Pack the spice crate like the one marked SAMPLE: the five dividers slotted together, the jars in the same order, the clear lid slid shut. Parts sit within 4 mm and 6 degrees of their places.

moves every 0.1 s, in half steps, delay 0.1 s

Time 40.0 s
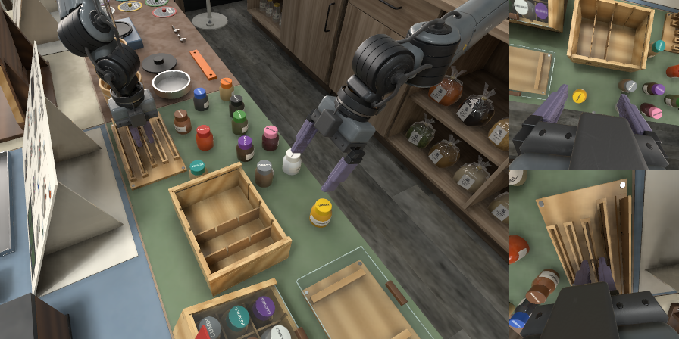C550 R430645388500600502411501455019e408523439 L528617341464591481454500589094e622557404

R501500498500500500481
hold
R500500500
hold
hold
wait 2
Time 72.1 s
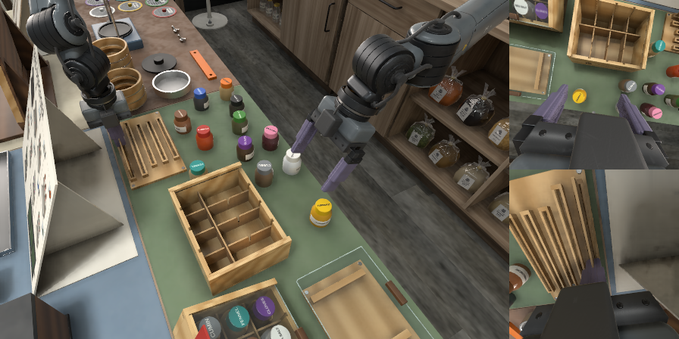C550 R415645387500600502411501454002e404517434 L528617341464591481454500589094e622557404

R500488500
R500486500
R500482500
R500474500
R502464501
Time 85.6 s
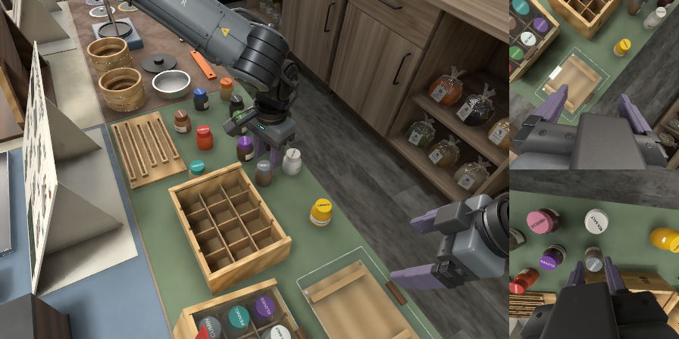C550 R511634363498600499569501427038e442532373 L560615299465591522553500585094e631534336

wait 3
R502502504500500500506
R502506507
R504510505
R502514501
R500518500
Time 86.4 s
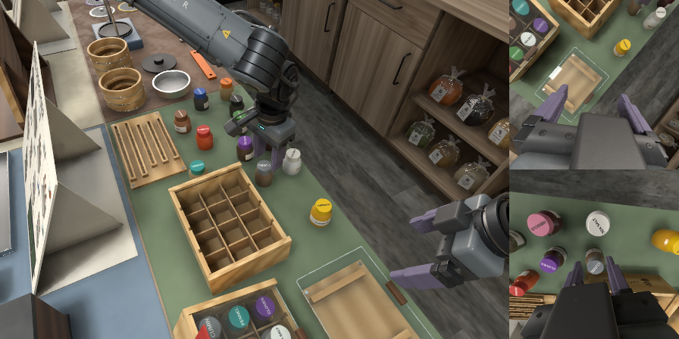C550 R511636364498600499569501427044e443533374 L560615299465591522553500585094e631534336

R499520502
R500516503
R501512498
hold
hold
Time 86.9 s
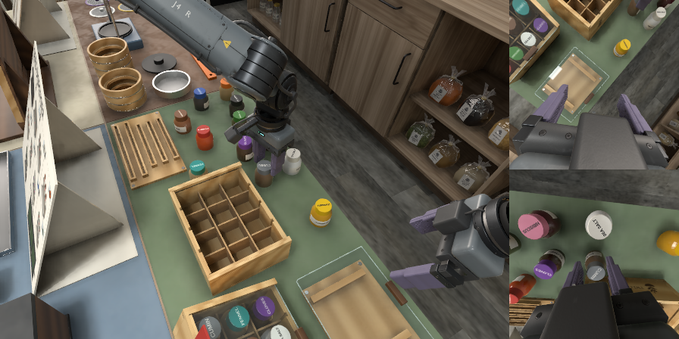C550 R511640364498600499569501427044e444534375 L560615299465591522553500585094e631534336

hold
R500500500500500500460
R500500500500500500460
R500500500500500500460
hold
R500500500500500500461
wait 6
R500482500
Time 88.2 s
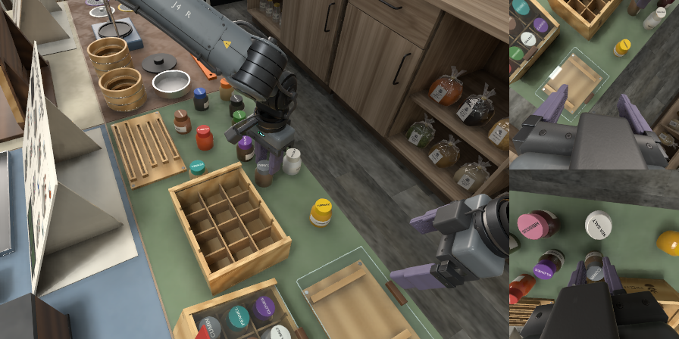C550 R511640364498600499569501427033e444534375 L560615299465591522553500585094e631534336

R500460500
R498438499
R496426499502502501500
R488422493502510501500
R479430484500518500500e474466488
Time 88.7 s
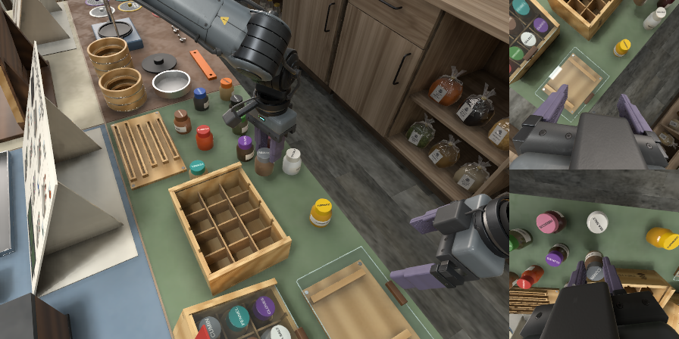C550 R511625364498600500567501426033e439529372 L560615299465591522553500585094e631534336

R466456476500526500500
R456482468502532501500
R453496466502536501500
R453500466500536500500
R455502467498536499500
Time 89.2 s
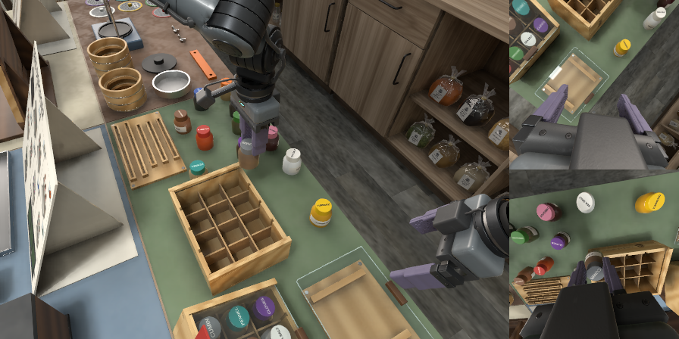C550 R501617357498600500547501412033e432524373 L560615299465591522553500585094e631534336

R455502467500536500500
R456500466500536500500
R455498467500536500500
R453498469500536500500
R453500469500536500500
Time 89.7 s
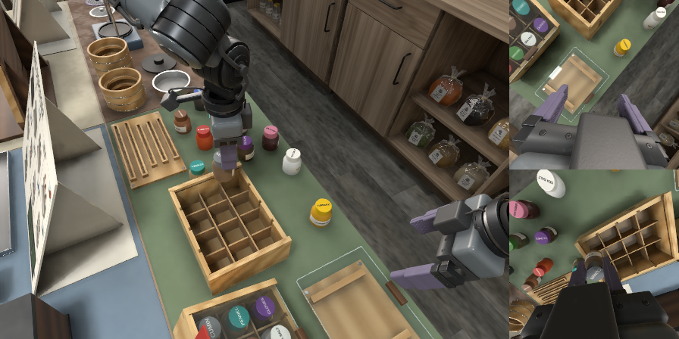C550 R488617347499600501514501401033e425521378 L560615299465591522553500585094e631534336

R455500467500536500500
R452500468499536502500
R456500471499532502500
R464502477500526500500
R477510484500518500500
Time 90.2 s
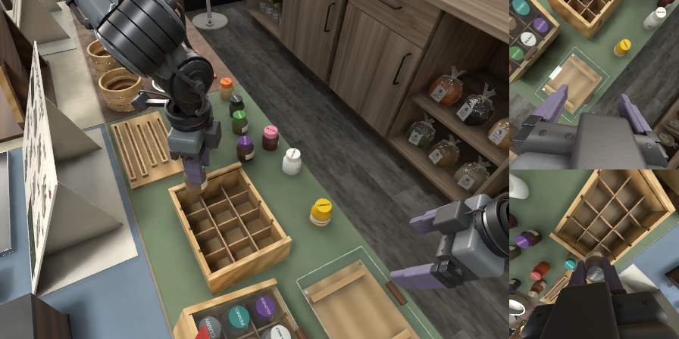C550 R473617338499600501478501402033e420519382 L560615299465591522553500585094e631534336

R487516490500510500500
R495510496500506500500
R498502499
hold
hold
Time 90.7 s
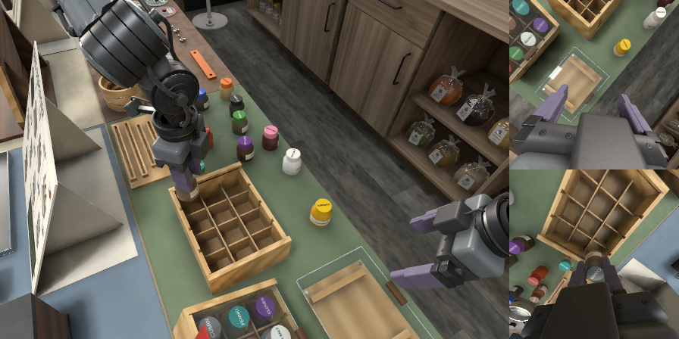C550 R470619336499600502470501404033e421520383 L560615299465591522553500585094e631534336

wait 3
R501500498500502500500
R502502497500506500500
R502504497500508500500
R501504498
R500504500
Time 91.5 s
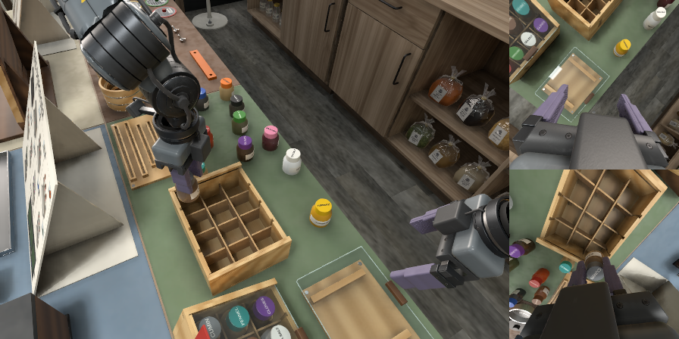C550 R471620336499600502467501406033e421521382 L560615299465591522553500585094e631534336

R500506500
R500508500
R500510500
R500510500
R500510503
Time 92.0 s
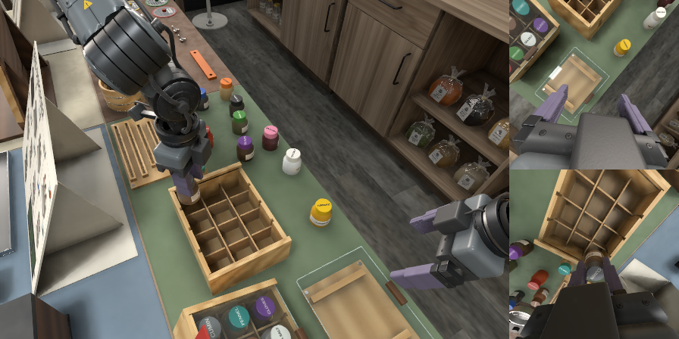C550 R471622335499600502467501406033e422522382 L560615299465591522553500585094e631534336

R500512503
R500512500
R498510499
R498510499
R500510500
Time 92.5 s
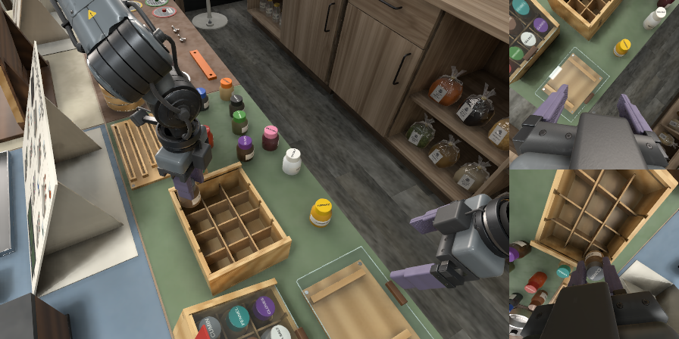C550 R471625336499600502467501406033e423523383 L560615299465591522553500585094e631534336

R500510500
R500510500
R500508500
R500508500e500498497
R500508500
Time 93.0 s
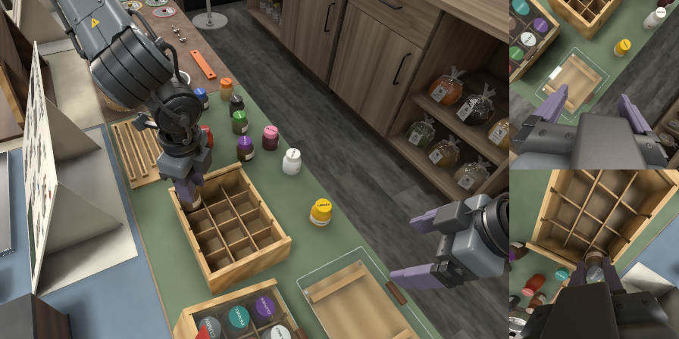C550 R471628336499600502467501406033e424524383 L560615299465591522553500585094e631534336

R500506500
R500506500
R500508500
R502508501
R502508501
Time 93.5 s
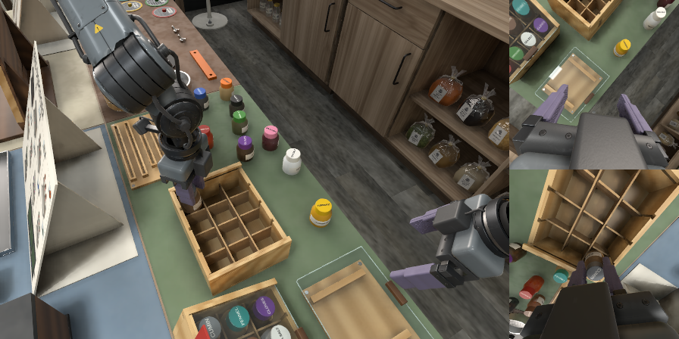C550 R471630336499600502467501406033e424524382 L560615299465591522553500585094e631534336

R500508500
R500508500
R500508500
R500506500
R498506499
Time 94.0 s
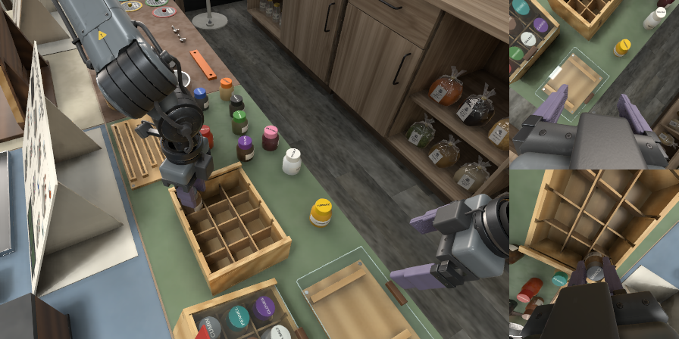C550 R471632336499600502467501406033e425526382 L560615299465591522553500585094e631534336

R501508498
R502508501
R502508501
R500510500
R500512500
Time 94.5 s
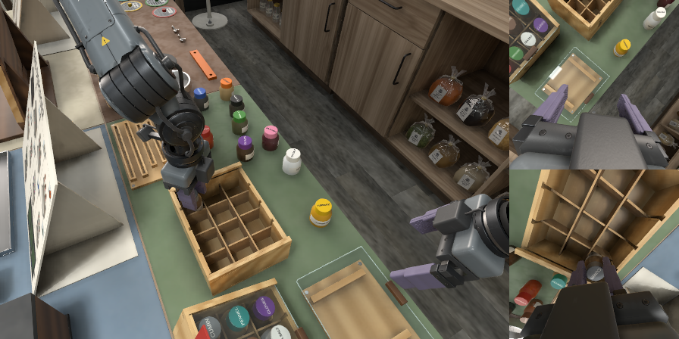C550 R471635336499600502467501406033e426527382 L560615299465591522553500585094e631534336

R500510500
R500508500
R498508499
R500508500
R500506500
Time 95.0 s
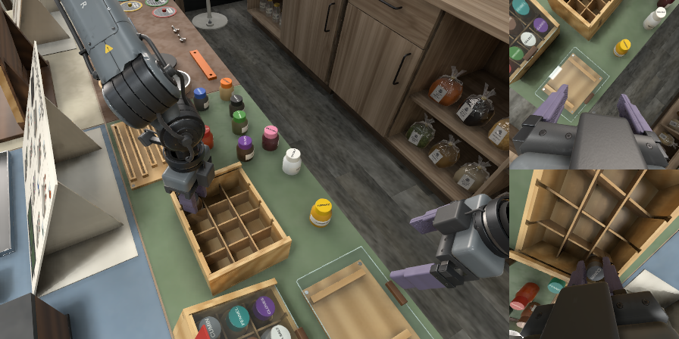C550 R471637336499600502467501406033e427528382 L560615299465591522553500585094e631534336

R500504500
R500504500
R500504500
R500500500
hold
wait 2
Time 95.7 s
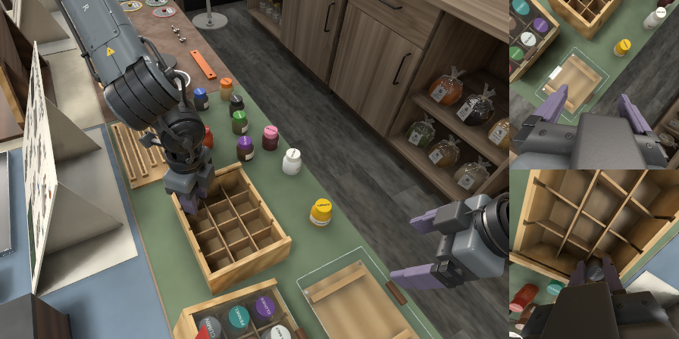C550 R471638336499600501467501406033e428528382 L560615299465591522553500585094e631534336

hold
hold
R500500500500500500514
R500500500500500500504
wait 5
R500482500
R502462501498500499500
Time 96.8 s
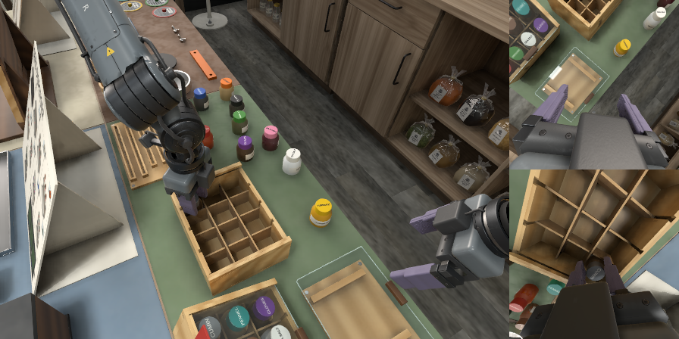C550 R471638336499600502467501406037e428528382 L560615299465591522553500585094e631534336

R502448507498494499500
R503448515501486498500
R501466528501478498500
R499490540500470500500
R496500548500466500500
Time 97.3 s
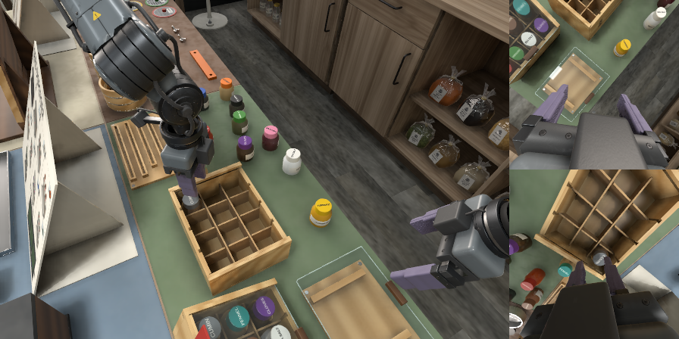C550 R472627340500600501479501402037e421523384 L560615299465591522553501585094e631534336

R496500548500466500500
R497500546500466500500
R497504546500466500500
R497504546500466500500
R498502549500466500500
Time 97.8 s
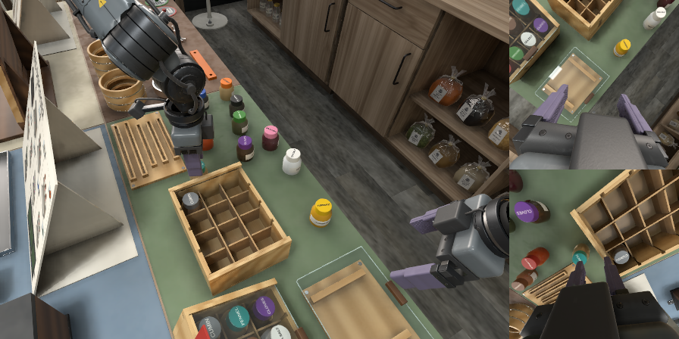C550 R472627355499600500515500401037e415521391 L560615299465591522553500585094e631534336

R496502548500466500500e485488513
R494502546500466500500
R494500544500466500500
R497500546500466500500
R496502548500466500500
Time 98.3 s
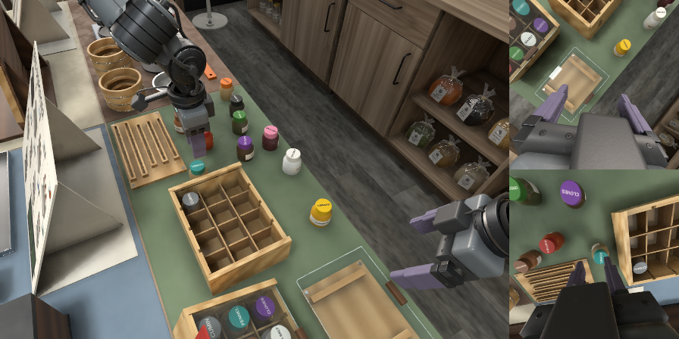C550 R471627367499600500544500410037e412519395 L560615299465591522553500585094e631534336

R496502548500466500500
R494502546500466500500
R497502546500466500500
R496502545500466500500
R496504545500466500500
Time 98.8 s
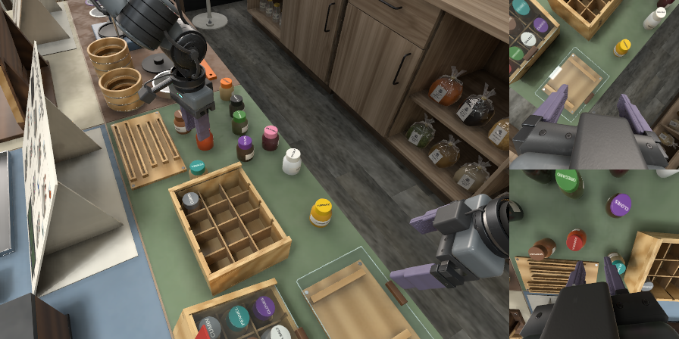C550 R471628381499600499573500431037e407516402 L560615299465591522553500585094e631534336

R494510541500470500500
R496516535500476500500
R500524520500484500500
R501528508e508510493
R502518501
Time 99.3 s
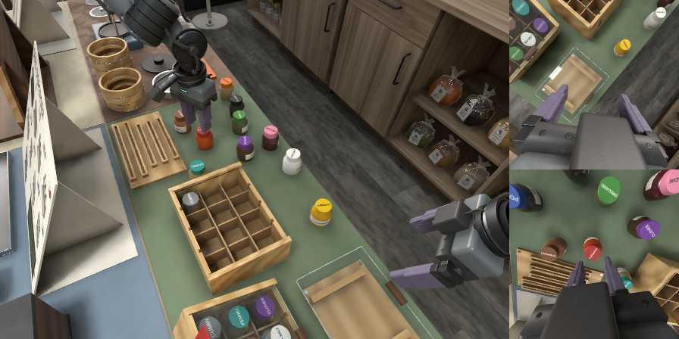C550 R470632389499600499585501447037e407517405 L560615299465591522553500585094e631534336

hold
R500500500
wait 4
R503502502500500500507
R505506506
R504510505
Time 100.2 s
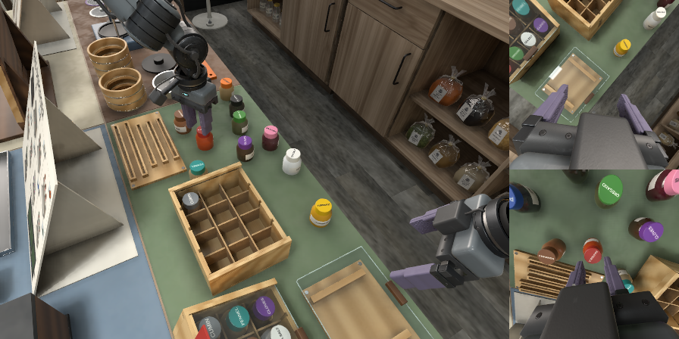C550 R470634390499600499585500447037e408518404 L560615299465591522553500585094e631534336

R499514502
R498518499
R500520500
R502518501
R500514500
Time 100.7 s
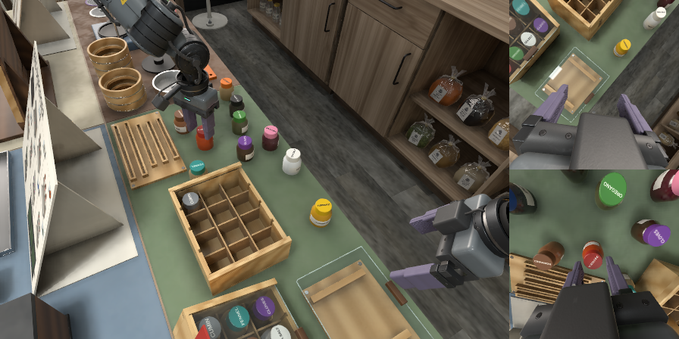C550 R471638390499600499584500446044e409520404 L560615299465591522553500585094e631534336

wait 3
R500500500500500500460
R500500500500500500460
R500500500500500500460
hold
hold
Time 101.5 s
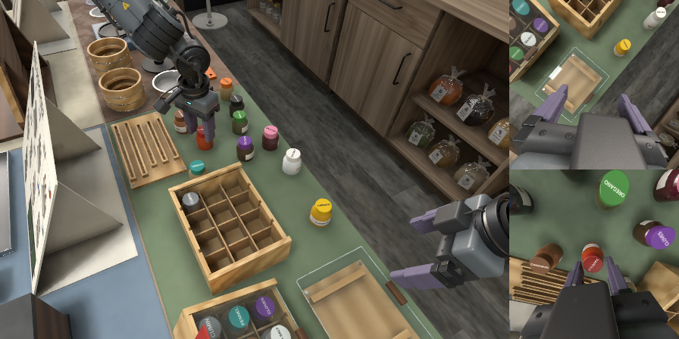C550 R471640390499600499585501447033e410521404 L560615299465591522553500585094e631534336

R500500500500500500490
R500500500500500500490
R500500500500500500490
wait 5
R500482500
R500460500
R498438499
R501424496499500502500
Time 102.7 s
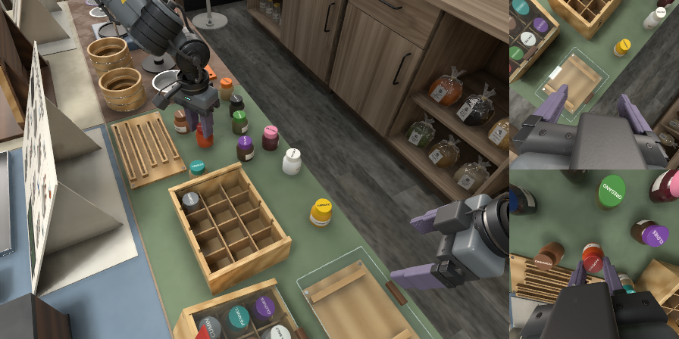C550 R471636390499600499585500447033e408519405 L560615299465591522553500585094e631534336

R507420485500506503500e489468489
R516430472502514501500
R525458451500524500500
R535486439500532500500
R540496432502536501500
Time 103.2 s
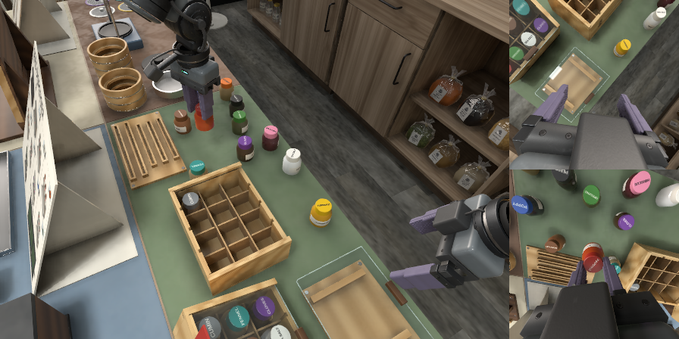C550 R474617382498600499576501435033e408514398 L560615299465591522553500585094e631534336

R538498431500536500500
R537498430500536500500e540514442
R535500429500536500500
R535498429500536500500
R536498434500536500500
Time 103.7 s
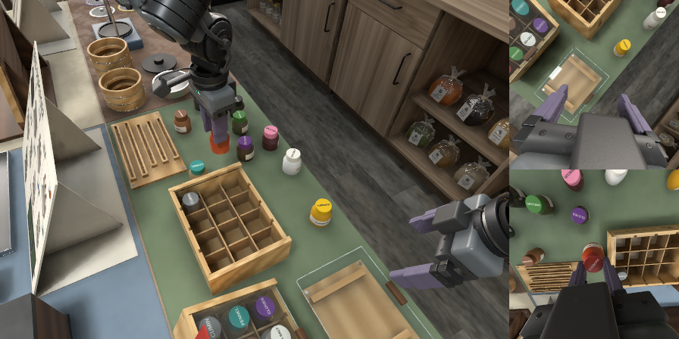C550 R484617362498600500550501413033e419519383 L560615299465591522553500585094e631534336

R536498434500536500500
R537500430498536499500
R537500430498536499500
R534498433499534502500
R533498432499534502500
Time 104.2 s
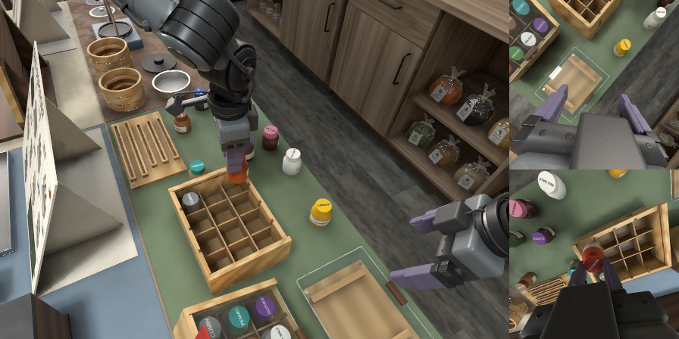C550 R494617342498600500517501401033e432522372 L560615299465591522553500585094e631534336

R534498427500536500500
R535498429500536500500
R537498430498536499500
R533500437498532499500
R526502447500526500500
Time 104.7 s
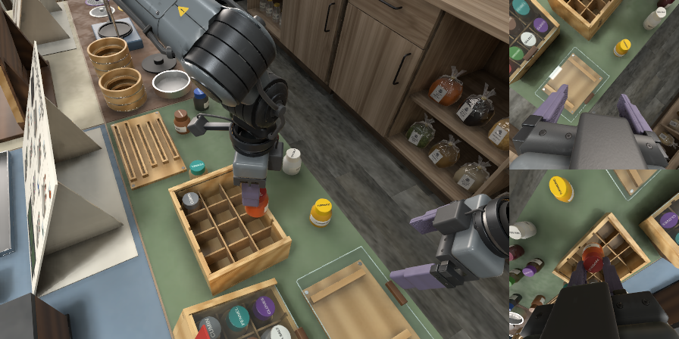C550 R502617325499600501486501401033e444523365 L560615299465591522553500585094e631534336

R518508464499518502500
R510516480499510502500
R505514494
hold
hold
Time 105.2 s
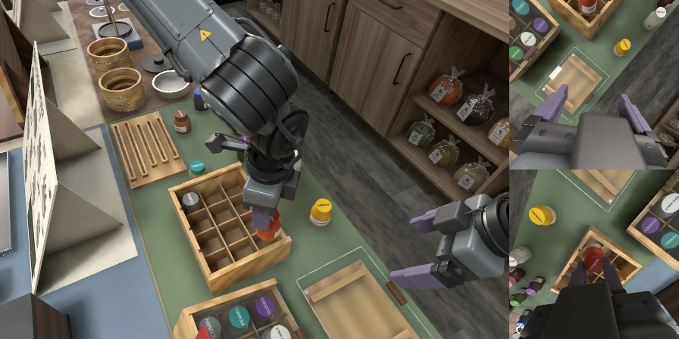C550 R506619316498600501471501404033e453524361 L560615299465591522553500585094e631534336

hold
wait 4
R500502500501502498500
R500504500
R500506500
R500506500
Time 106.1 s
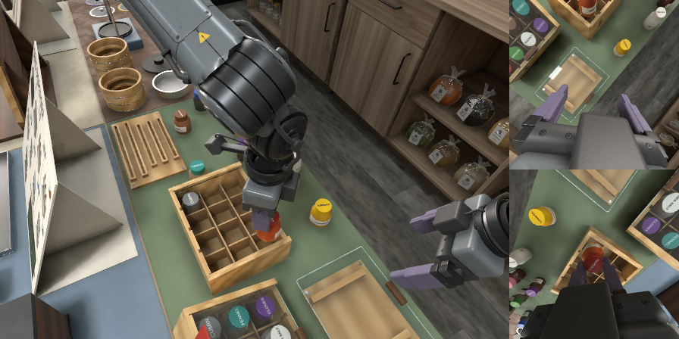C550 R506620316499600501471501404033e453524361 L560615299465591522553500585094e631534336

R500506500
R500508500
R500510500
R502510501
R502510501
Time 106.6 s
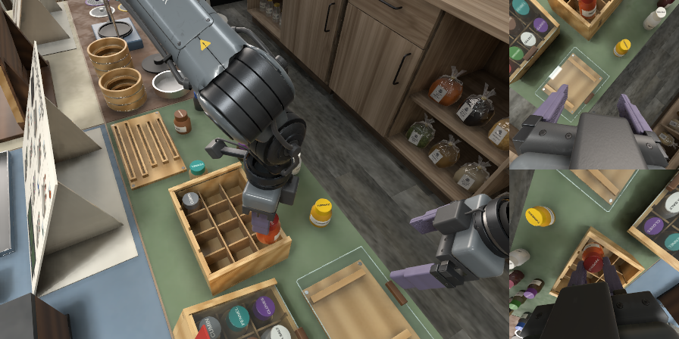C550 R506622316499600502471501404033e454525362 L560615299465591522553500585094e631534336

R500510500
R500510500
R500512500
R500512500
R498510499
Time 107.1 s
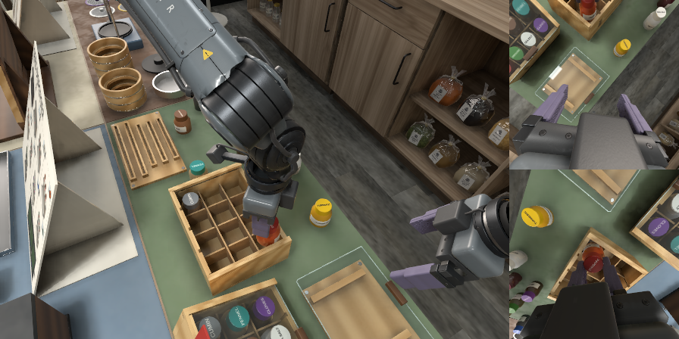C550 R506625316499600502471501404033e455526362 L560615299465591522553500585094e631534336

R498510499
R500510500
R500508500
R500506500
R500506500
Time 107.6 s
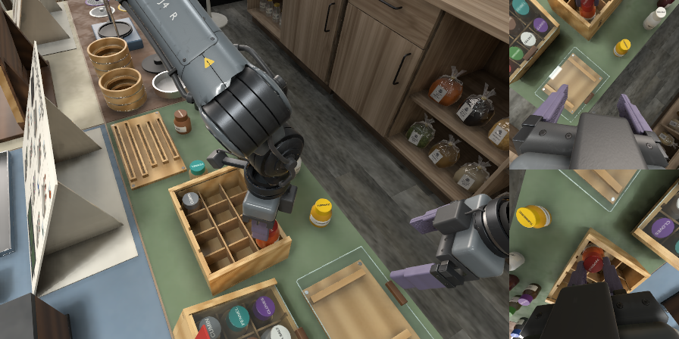C550 R506628316499600501471501404033e456527362 L560615299465591522553500585094e631534336

R500508500
R500508500
R500506500
R500508500
R502510501
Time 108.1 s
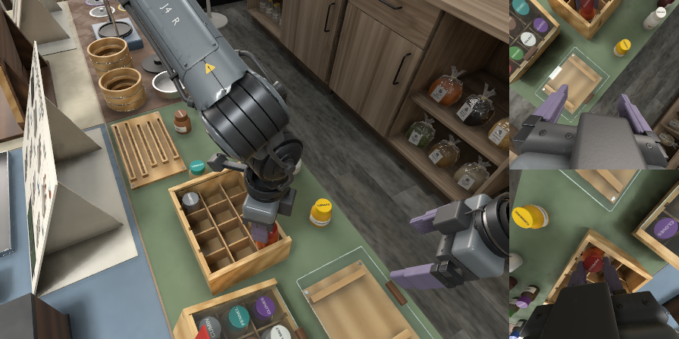C550 R506630316499600502471501404033e457528363 L560615299465591522553500585094e631534336

R503510500
R501508498
R500506500e501496496
R500506500
R500506500
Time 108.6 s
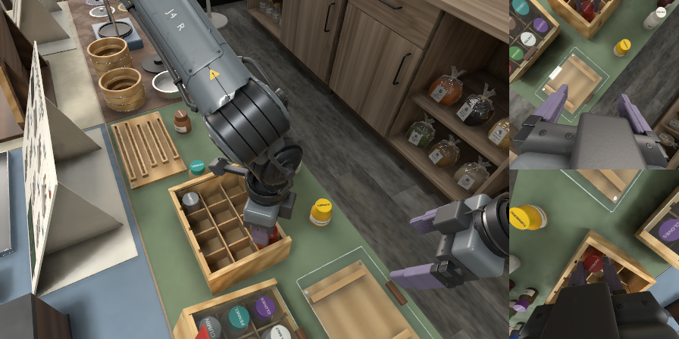C550 R506633316499600501471501404033e459528362 L560615299465591522553500585094e631534336

R500506500
R500508500
R500510500
R499510502
R500510500
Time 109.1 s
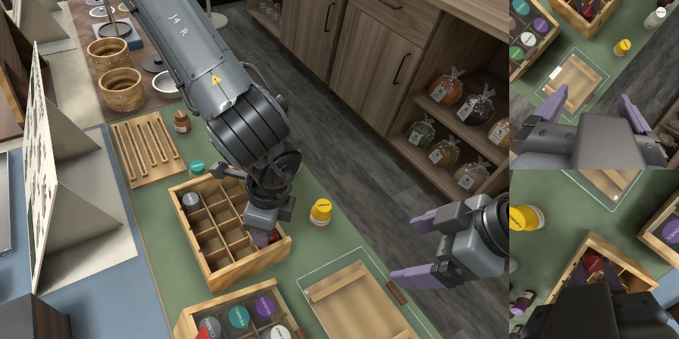C550 R506635316499600502471501404033e460529362 L560615299465591522553500585094e631534336

R501510498
R501508498
R500508500
R499508502
R500506500
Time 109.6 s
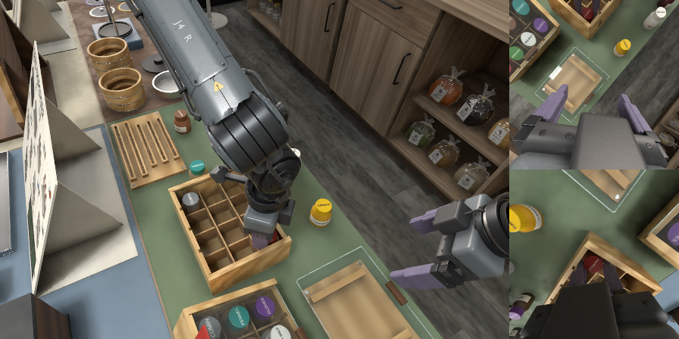C550 R506637316499600501471501404033e461530363 L560615299465591522553500585094e631534336

R500504500
R500504500
hold
R500502500
R500500500
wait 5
R500500500500500500514
R500500500500500500504
hold
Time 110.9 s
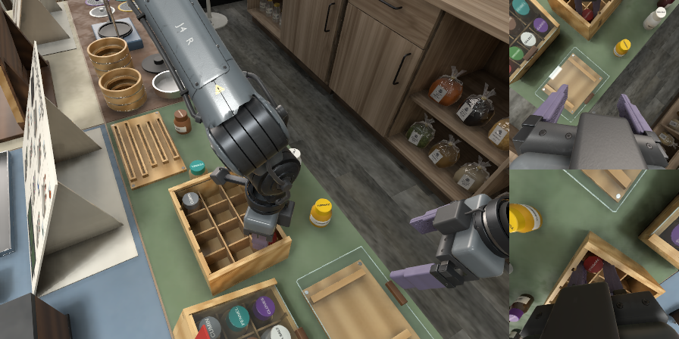C550 R506638316499600501471501404033e462531363 L560615299465591522553500585094e631534336

hold
hold
R500500500
hold
hold
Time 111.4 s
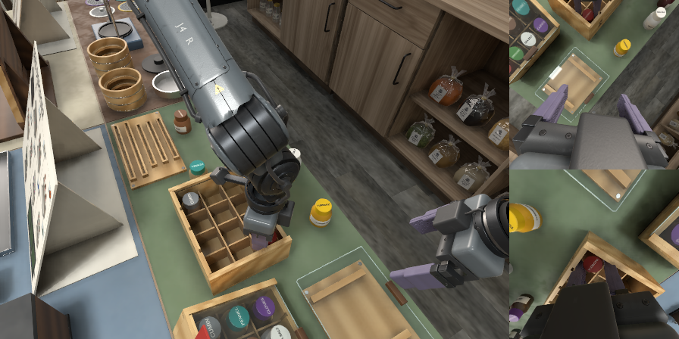C550 R506638316499600501471501404036e462531363 L560615299465591522553500585094e631534336

R499482502
R496462502
R493450509500496500500
R491448521500488500500
R488466541501478498500
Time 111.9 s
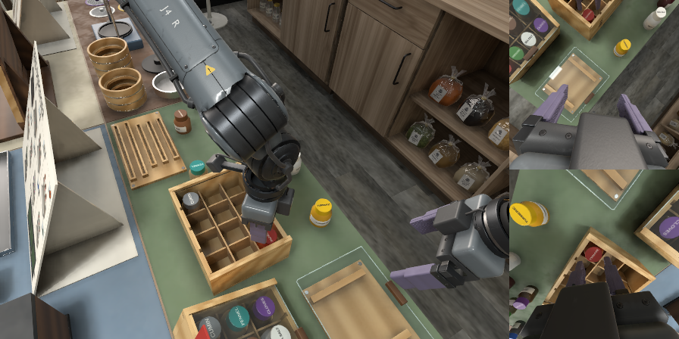C550 R505630318499600501473501404037e456528363 L560615299465591522553500585094e631534336

R489490557501472498500
R488502564500468500500
R491504564500466500500
R491502564500466500500
R489500563500468500500
